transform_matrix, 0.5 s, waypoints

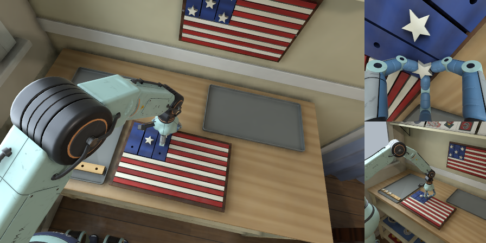R 506 -272 867, 0 0 -100, 100 -5 0, 23, tips 0 -22 132, 16 9 132, -16 9 133. Base. Camera 160 -308 1647, 47 -3 -88, 14 -99 10
matrix: 0.048 0.999 0.001 0.506 0.999 -0.048 -0.001 -0.272 -0.001 0.001 -1.000 0.867; gripper: 0.023; thumb: 0.000 -0.022 0.132; index: 0.016 0.009 0.132; middle: -0.016 0.009 0.133
base: 0.000 0.000 0.000

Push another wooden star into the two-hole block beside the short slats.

matrix: 0.047 0.999 0.000 0.506 0.999 -0.047 -0.001 -0.272 -0.001 0.000 -1.000 0.868; gripper: 0.018; thumb: 0.000 -0.019 0.132; index: 0.014 0.008 0.131; middle: -0.013 0.008 0.131
